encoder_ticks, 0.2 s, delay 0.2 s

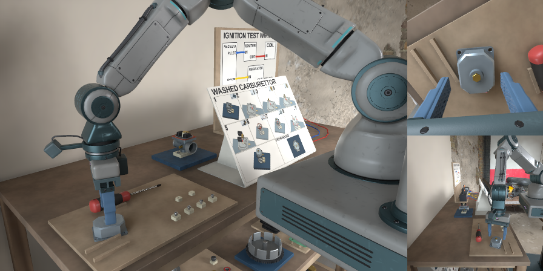R joints -30 53 35 97 -42 44 9, 373 439 63, 0 0 -100, 97 -23 0, 64. Torso joints 614. Base. Camera -223 633 407, 77 -57 -30, -60 -80 0
1708,2649,2448,3155,1576,2547,2151,64,614,0,0,2048

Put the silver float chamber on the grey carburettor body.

1700,2669,2433,3150,1564,2528,2156,64,614,0,0,2048
